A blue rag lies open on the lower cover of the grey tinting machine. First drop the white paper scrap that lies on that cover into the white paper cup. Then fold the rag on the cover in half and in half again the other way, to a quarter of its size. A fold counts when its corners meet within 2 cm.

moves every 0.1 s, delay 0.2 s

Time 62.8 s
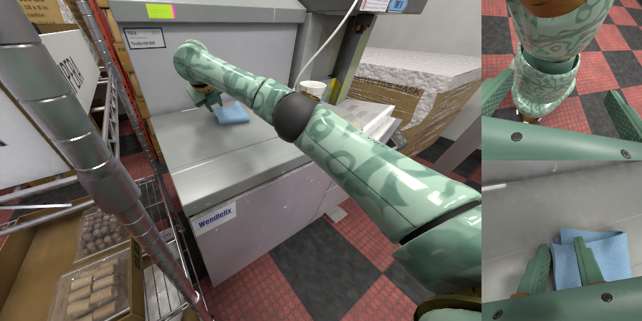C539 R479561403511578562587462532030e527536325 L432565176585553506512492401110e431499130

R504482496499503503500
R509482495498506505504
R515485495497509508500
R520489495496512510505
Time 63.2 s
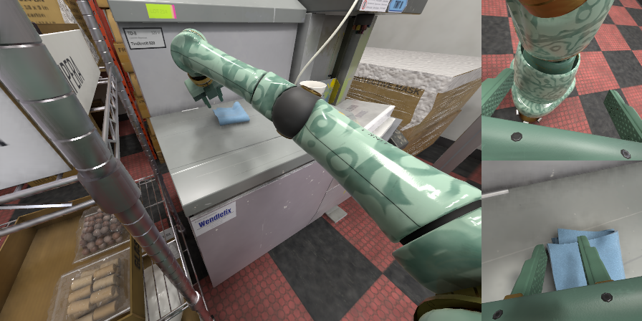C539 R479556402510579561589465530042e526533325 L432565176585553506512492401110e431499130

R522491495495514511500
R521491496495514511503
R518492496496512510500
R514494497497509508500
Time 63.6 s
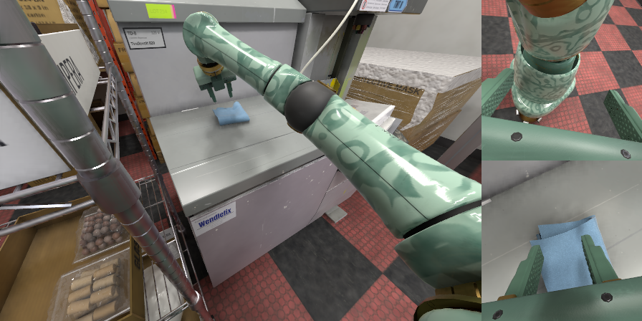C539 R487551400509584554597480515050e532531327 L432565176585553506512492401110e431499130

R508497498498505504500
R503499499
hold
hold
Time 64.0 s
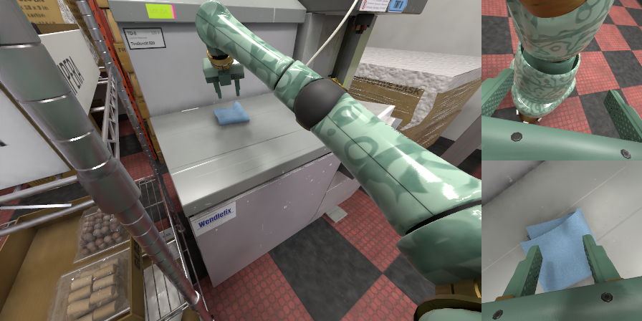C539 R492549399506586550599490505050e537531328 L432565176585553506512492401110e431499130

R499503506501501500500
R496506513501501501503
R493510519502502502500
R493512521
R494514517502501501500
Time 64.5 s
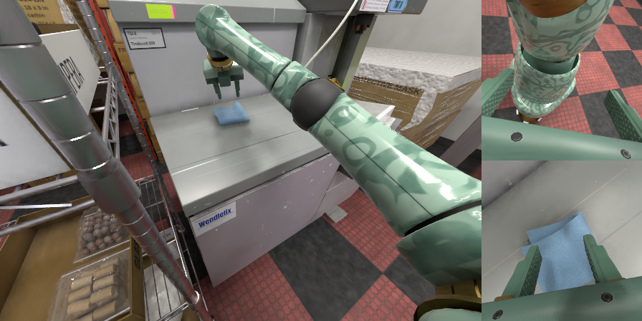C539 R491550402507586551599490504053e535531328 L432565176585553506512492401110e431499130

R496514512502501501500
R498514507
R499514503
R500513500
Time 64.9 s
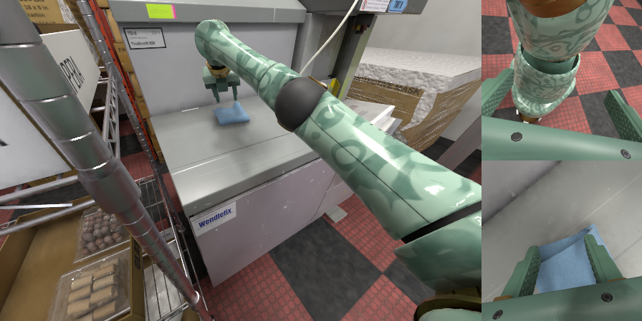C539 R489557409506585552600492501053e526529324 L432565176585553506512492401110e431499130

R500513499
R500512500
R500509500
hold
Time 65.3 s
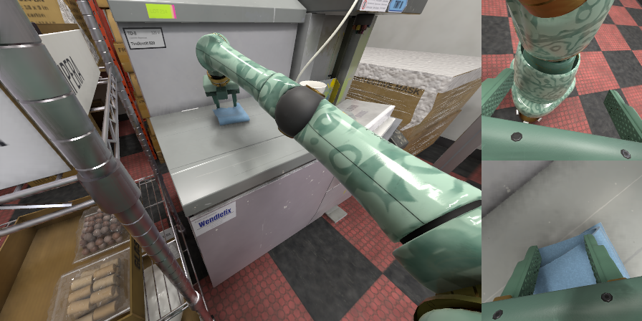C539 R488563409506585553600492501053e528534326 L432565176585553506512492401110e431499130

hold
hold
R500501500
R501501500500500499506
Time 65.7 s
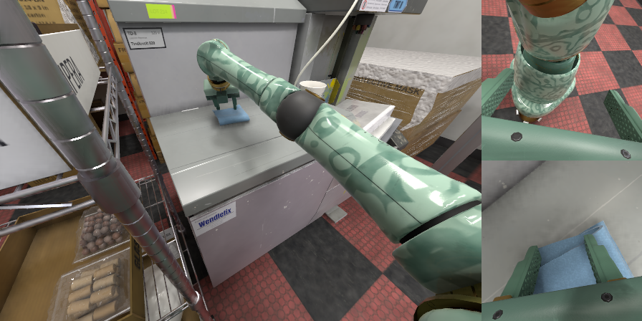C539 R488565410506585553600492501053e529535326 L432565176585553506512492401110e431499130

R502501500500499499500
R503500500500499500511
R504500500500499501500
R504500500500499501506
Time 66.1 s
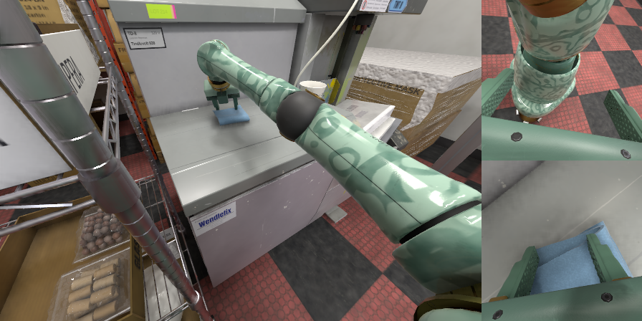C539 R489565410507585553600491502064e529535326 L432565176585553506512492401110e431499130

R504500500500498501500
R503500500500498501505
R504500500
R503500500
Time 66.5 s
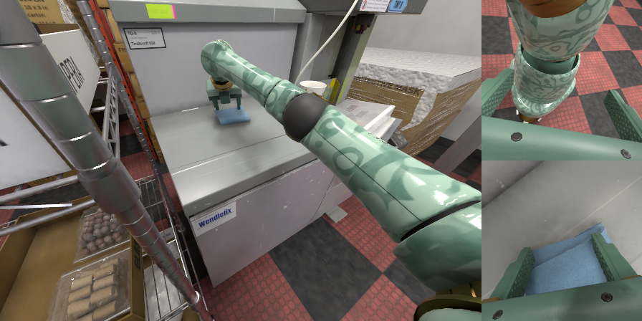C539 R490565410504585553600493504075e532537327 L432565176585553506512492401110e431499130

R503500500
hold
hold
hold
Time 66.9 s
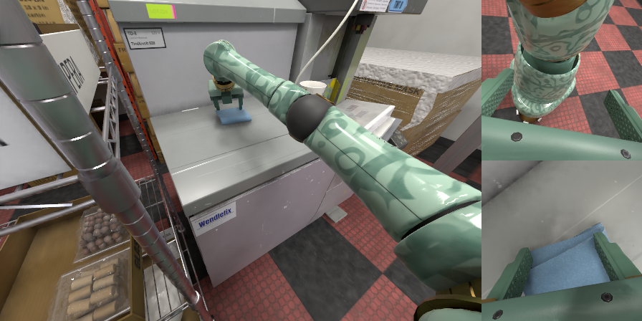C539 R491565410504585553600493504075e534537328 L432565176585553506512492401110e431499130

R501492500
R502483498500500500497e501488499
R504474492
R507470484499500500491
R510470475498500500500
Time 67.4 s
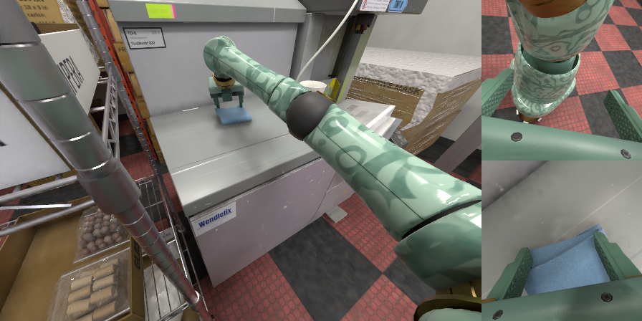C539 R491563410504585553600493504075e535535328 L432565176585553506512492401110e431499130

R512473469498500500496
R512478470498500500500
R510483476
R506490486498500499500
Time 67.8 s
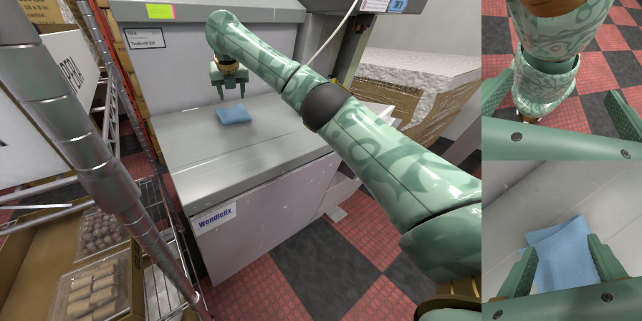C539 R495550400503585552600493505060e543533330 L432565176585553506512492401110e431499130

hold
hold
hold
R499504502501507502496
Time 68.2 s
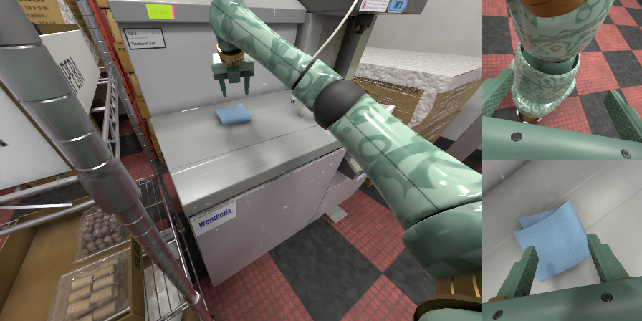C539 R497546394504586551600493505060e548532330 L432565176585553506512492401110e431499130

R498510504502515503490
R497517507503521503500
R497520508504524503496
R498521507504524503500
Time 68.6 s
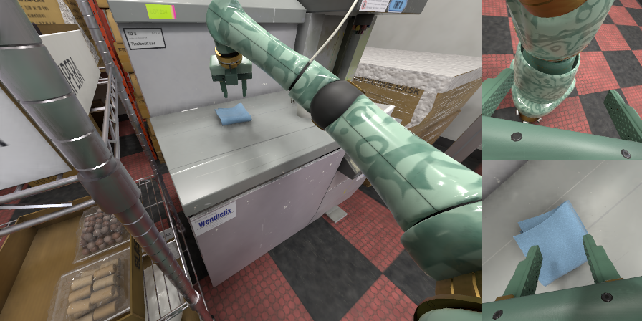C539 R497547395506586551600494498050e545532330 L432565176585553506512492401110e431499130

R498520505503520503500
R499519503502511501500
R500518501501504500500
R500515500
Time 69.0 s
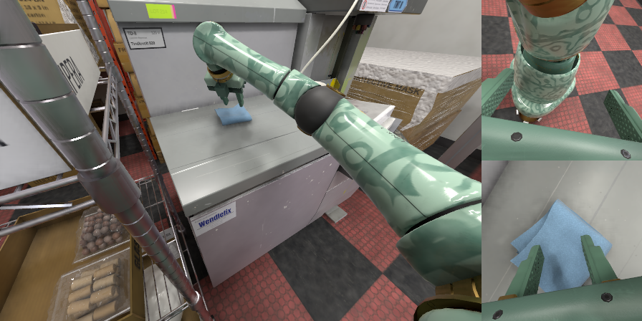C539 R496556398520584550594499465046e538534329 L432565176585553506512492401110e431499130

R500511499500499500500
R499507498500493500500
R499502497500487500500e519503504
R498500496500481501500
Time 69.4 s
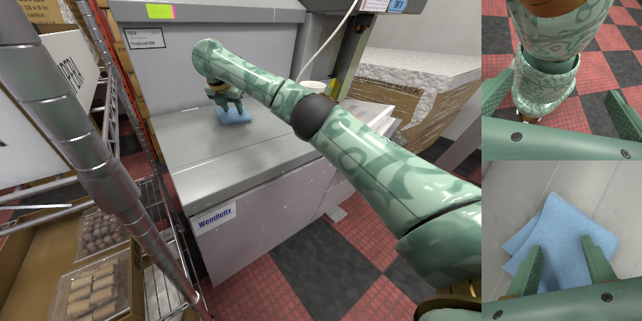C539 R496564398523584549591500459046e538538329 L432565176585553506512492401110e431499130

R497500494499477500500
R497501494499476500500
R496500494499475500500
R496500494499475500500
